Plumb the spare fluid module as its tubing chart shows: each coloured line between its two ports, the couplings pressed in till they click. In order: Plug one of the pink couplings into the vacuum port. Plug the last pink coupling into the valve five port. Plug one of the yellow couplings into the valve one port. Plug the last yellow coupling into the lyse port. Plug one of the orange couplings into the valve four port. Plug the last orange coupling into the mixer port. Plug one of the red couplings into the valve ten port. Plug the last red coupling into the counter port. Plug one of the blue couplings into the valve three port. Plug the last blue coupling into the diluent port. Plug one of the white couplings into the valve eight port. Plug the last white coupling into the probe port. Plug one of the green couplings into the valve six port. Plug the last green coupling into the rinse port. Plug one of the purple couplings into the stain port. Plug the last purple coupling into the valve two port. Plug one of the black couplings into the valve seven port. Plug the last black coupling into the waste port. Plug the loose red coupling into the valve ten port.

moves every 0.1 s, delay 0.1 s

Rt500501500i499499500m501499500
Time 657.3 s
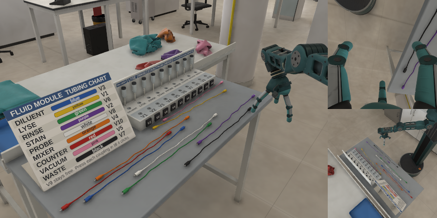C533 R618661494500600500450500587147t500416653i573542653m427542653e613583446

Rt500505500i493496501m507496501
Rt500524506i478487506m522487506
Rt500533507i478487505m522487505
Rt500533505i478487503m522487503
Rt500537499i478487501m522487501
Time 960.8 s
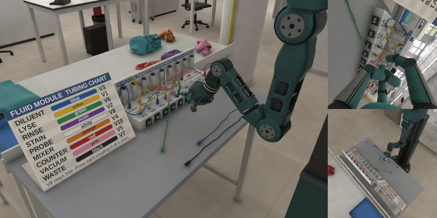C533 R518646493435550557473415544027t500530607i516509652m484509652e591636430

R495517448492499498500
R496518448491499497500
R498519449490498496500
R499520449490498495500
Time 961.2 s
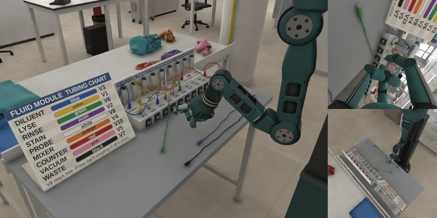C533 R516653470437559551470421554027t500530606i516509652m484509652e600635426

R501520448490498495500
R503519448489498494500
R505518448488498494500
R507517449488497493500
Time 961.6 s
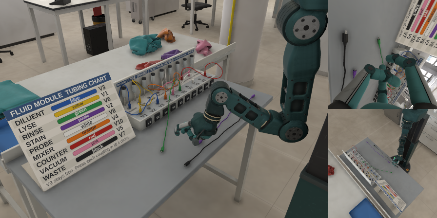C533 R517661448441570540463432564027t500530607i516509652m484509652e604635428

R510517448489497492500
R512515448489497492500
R514513449488497491500
R517511449487496490500
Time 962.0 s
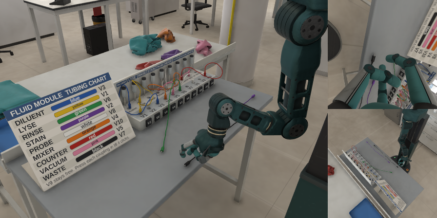C533 R522668426449581527454447572027t500530606i516509652m484509652e605635432

R519509450488496489500
R521508450488495488500
R522506451488495488500
R524503451487495486500
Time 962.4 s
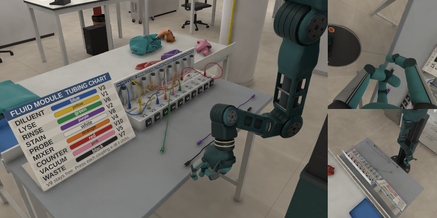C533 R531672405461592510443468576027t500530606i516509652m484509652e602635435

R524501452487494485500
R524499454488493484500
R523497456489493484500
R523495459490493484500
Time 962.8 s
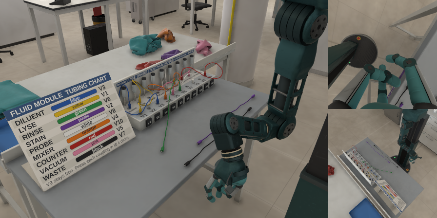C533 R542673384482598492433493574027t500530607i516509652m484509652e596636434

R522494461490493484500
R521493463490492483500
R520491465490492483500
R519490468491492483500
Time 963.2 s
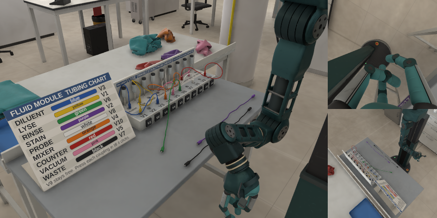C533 R553670368506598479427519566027t500530606i516509652m484509652e589636429

R518489469492492483500
R518489471492492483500
R518488472492492484500
R517489473492492484500
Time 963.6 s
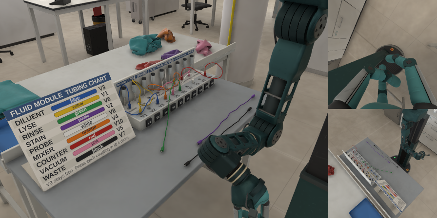C533 R562666355532590471428543554027t500530607i516509652m484509652e581635423

R516489475493492485500
R514491480494493487500
R510493485495495491500
R505496492497498495500
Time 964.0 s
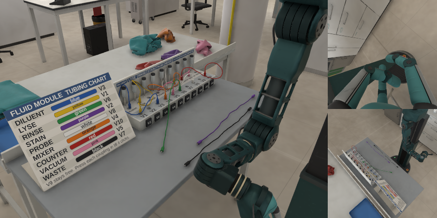C533 R569661345553579468433562541027t500530606i516509652m484509652e575633416

hold
hold
hold
hold
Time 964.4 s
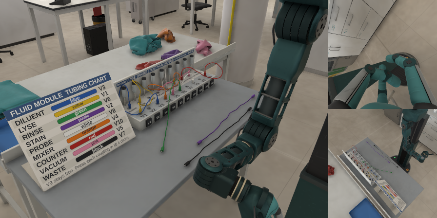C533 R570660344555577467434564539027t500530607i516509652m484509652e574633415

B501500496
B502500488
B504500479
B505500471
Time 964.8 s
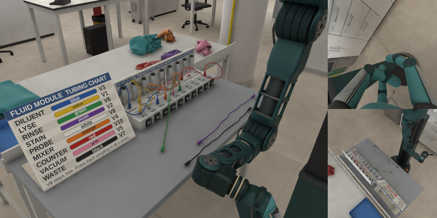C533 R568660345554577466435564541027t500530606i516509652m484509652e574633416

B507500463
B509500455
R500500501 B510500448
B511499441
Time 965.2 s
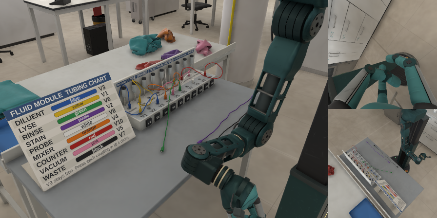C533 R558660352550577460440564548027t500530606i516509652m484509652e572633421

B512499435
B514499430
B514499426
R499500501 B515499422
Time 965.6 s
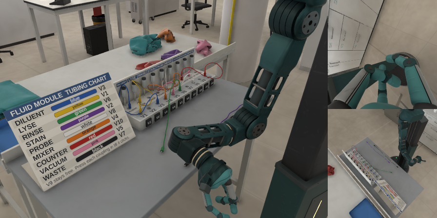C533 R543660367541577451450564559027t500530607i516509652m484509652e570633431

B516499418
B516499416
B516499414
B516499414
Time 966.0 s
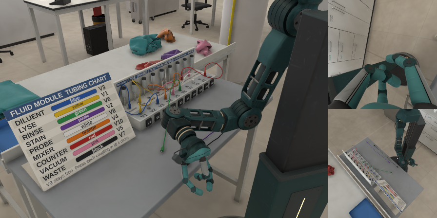C533 R528661388528577442466564569027t500530606i516509652m484509652e570633444

B516499414
B516499415
B516499417
B516499421
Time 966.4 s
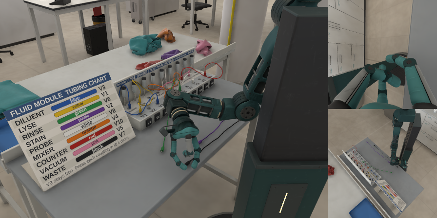C533 R519661413513577437484564575027t500530607i516509652m484509652e574633457

B515499424
B513499429
B512499434
B511499441
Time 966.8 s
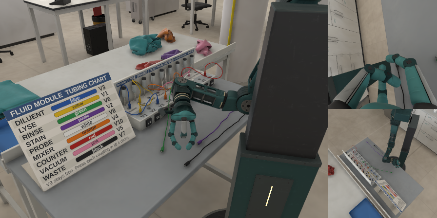C533 R517660437499577436501564577027t500530606i516509652m484509652e580633467

B510499448
R500500499 B509499455
B508499462
B506499470
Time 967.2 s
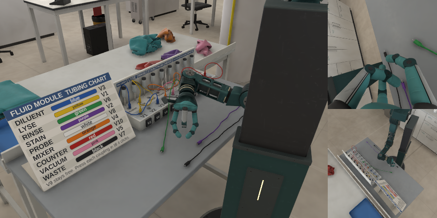C533 R518660453490577437512564576027t500530607i516509652m484509652e585633474

B504499478
B502500487
R500500498
hold
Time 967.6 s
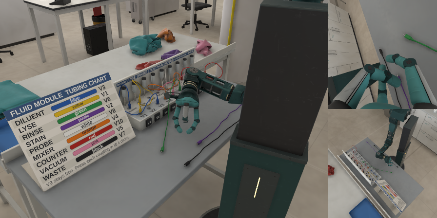C533 R519660459486577437516564575027t500530606i516509652m484509652e588633477

hold
hold
R499499501
R493492504
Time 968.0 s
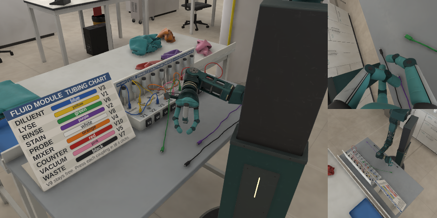C533 R519660458486577437516564575027t500530606i516509652m484509652e588633476

R485484509
R476475514
R469471519
R465474523
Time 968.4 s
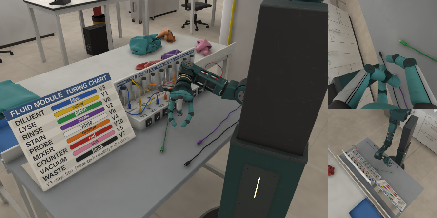C533 R512653462486577437516564575027t500530607i516509652m484509652e582631480

R466486523500499500500
R477513516
R490538508
R498550502
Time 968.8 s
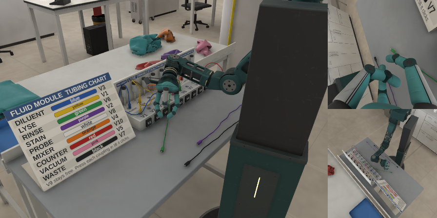C533 R500652470488576437516564575027t500530606i516509652m484509652e568623488

R500550499
R500543496
R499535495
R499524495
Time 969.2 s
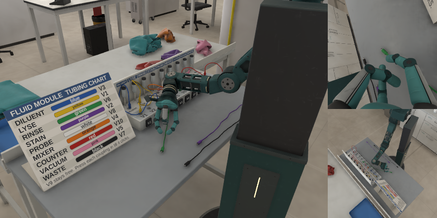C533 R500672469487576437516565575027t500530607i516509652m484509652e566622489

R499515496
R500508497
hold
hold
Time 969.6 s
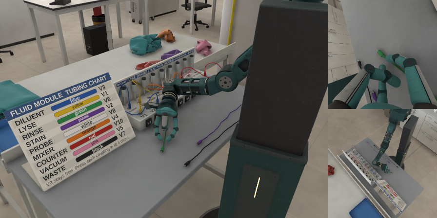C533 R500678468487577437516564575027t500530606i516509652m484509652e564620489

hold
R499503496
R499507492
R499508489
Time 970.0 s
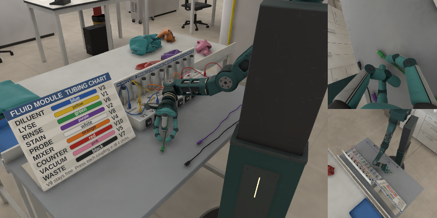C533 R499679467487577437516564575027t500530607i516509652m484509652e564620489

R499508490
R499509492
R499510496
R499510498
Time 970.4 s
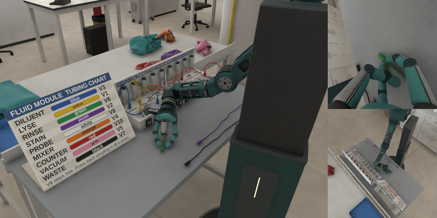C533 R499682463487577437516564575027t500530606i516509652m484509652e563620487

R499508499
R501507499i501501502
Ri504502504m495503503
Ri505503505m491505505
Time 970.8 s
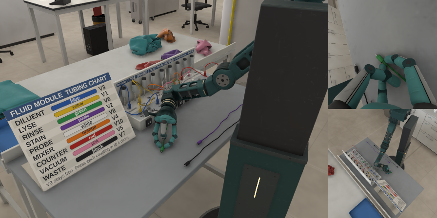C533 R498684463486576437515565575022t500530606i513507651m488507651e560618489

Ri508504505m489506506
R502507499i494496501m505497502
Rt500500499i482489488m518490488
hold
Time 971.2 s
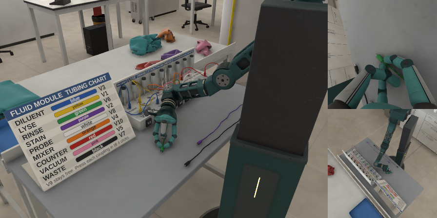C533 R498684463486576437515565575018t500530606i510505652m490506652e560618489

Ri487493489m513493489
R501504498500500499500t500500501i489494492m511494492
Rm511494493
Ri490494494m510494494
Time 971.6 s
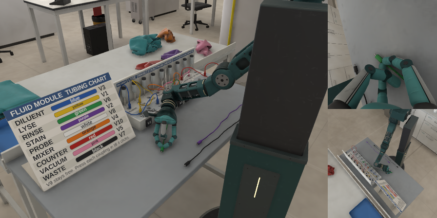C533 R498684463487576437516564575015t500530606i508504649m491505648e560617489

hold
hold
hold
R501493500
R501482500
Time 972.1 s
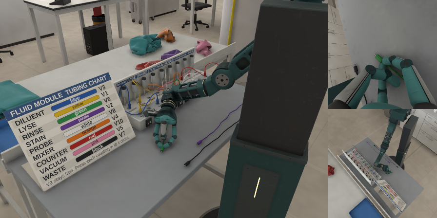C533 R498684463487577437516564575016t500530607i508505649m491505649e560617489

R501473501t500499499
R502472502m513493492
R502482502m514492490
Rt500500501m515491490
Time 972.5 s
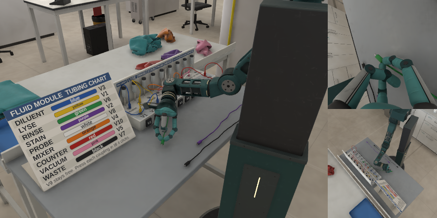C533 R499674464487577437516564575015t500529606i508505650m491505649e566622486

hold
Rm514492491
R500500500
hold
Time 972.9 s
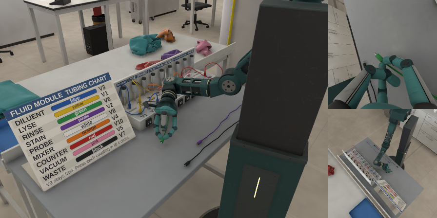C533 R499674464487577437516564575014t500529607i509505650m493504648e567623486

R501492500
R500480500
R500465500
R499452500501500501500
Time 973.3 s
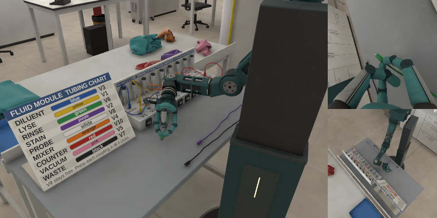C533 R499668464487577437516564575015t500529607i509505650m493504648e568623485

R498450501504500503500
R496457502508500505500
R493467503512499508500
R490475505515499510500
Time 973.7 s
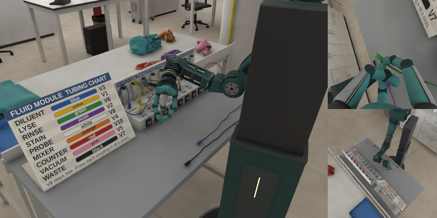C533 R498649465482581444513558580014t500529607i509505650m493504648e569624484

R488482508516499510500
R486485510516499510500
R485487512516499510500
R485489513517499510500
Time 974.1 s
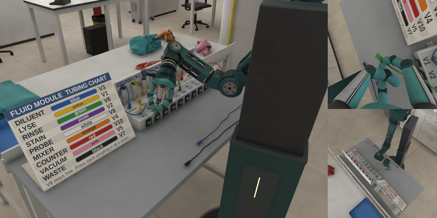C533 R492641469470588464504539592015t500529607i509505650m493504648e566623483

R484492515517499510500
R484494517517499510500
R484495519518499509500
R484496520518498509500
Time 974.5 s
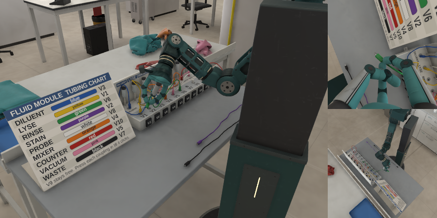C533 R485638477458590486499515599015t500529607i509505650m493504648e563622482

R485497521518497509500
R487498522518497508500
R489499524518497507500
R490499526518497506500
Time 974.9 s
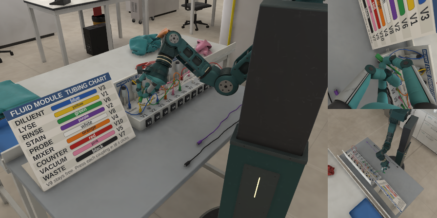C533 R478637486447585507494488599014t500529607i509505650m493504648e561620482

R492499527518496505500
R494499527519495505500
R496500528519495504500
R499500529519494503500
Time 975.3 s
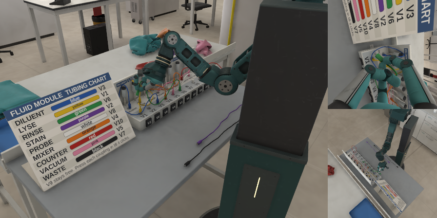C533 R475636498440576525490461592014t500529607i509505650m493504648e561620482

R501500530519494502500
R503500530519494501500
R506500530518493499500
R508500530518493498500
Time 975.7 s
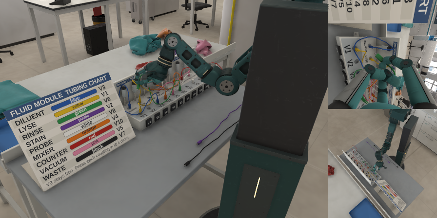C533 R475636512435566539483438576014t500529607i509505650m493504648e562621483

R510501530518492497500
R512502530518492497500
R515504530517492496500
R517506530517492494500
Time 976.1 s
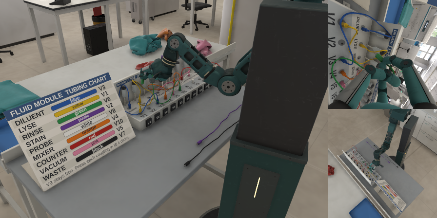C533 R480637525433557547472422555014t500529607i509505650m493504648e565622484

R516509528516493494500
R513515524513494495500
R509527518510495496500
R503539512506497497500
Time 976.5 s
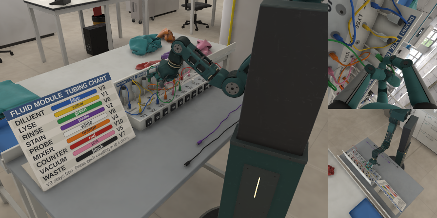C533 R486642536432552551461415535014t500529607i509505650m493504648e570625485

R500543507
R498535504
R499525503
R499516502
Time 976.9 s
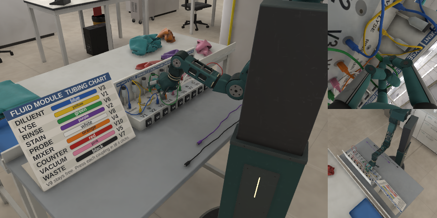C533 R486658539432552552458415531014t500529607i509505650m493504648e574627484

R500509501
R500504500
hold
R500500500501500500500
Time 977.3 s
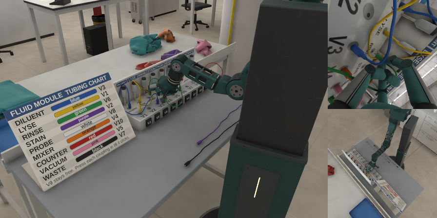C533 R486661540432552552458415531014t500529607i509505650m493504648e575627484

hold
hold
R498503502502501498500
R496507505504501497500
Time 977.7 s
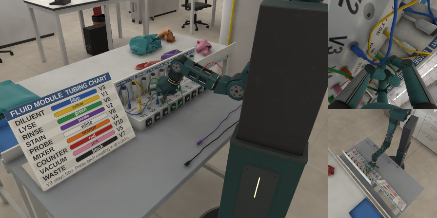C533 R486661540432552552458414530014t500529607i509505650m493504648e575627484

R496507506
R497507506501500499500
R498506506
R499505505
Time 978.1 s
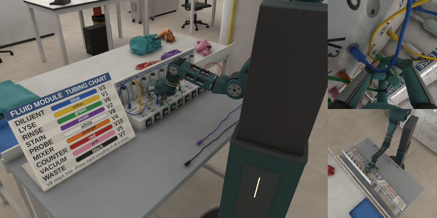C533 R484664542434552555456415527014t500529607i509505650m493504648e573626485

R500504503
R500504500
R500504499
R500503499
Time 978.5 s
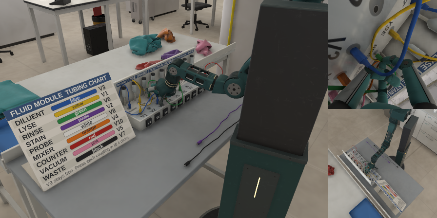C533 R484665543434551555456414527014t500529607i509505650m493504648e572626485

hold
hold
R501506500
R501509499
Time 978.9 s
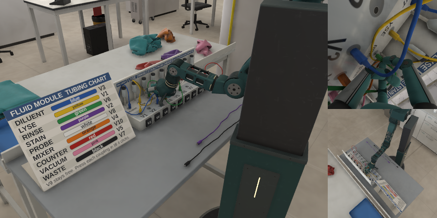C533 R484665543434551555456414527014t500529607i509505650m493504648e572626485

R502511499
R502513498
R502513499t500500499
hold
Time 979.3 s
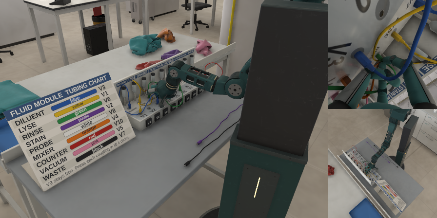C533 R484667543433550555457414526015t500529607i509505650m493504648e573626485

R500506499
R500504500t500500501
hold
R500504500
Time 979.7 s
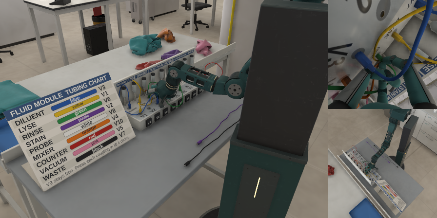C533 R484667543434551555456414527015t500529606i509505650m493504648e573626485

hold
hold
R500500500
R500497500
R499496500
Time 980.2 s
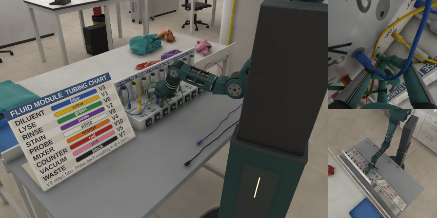C533 R484667543434551555456414527015t500530607i509505650m493504648e573626485

R499497500
hold
hold
Ri509505499m490506500
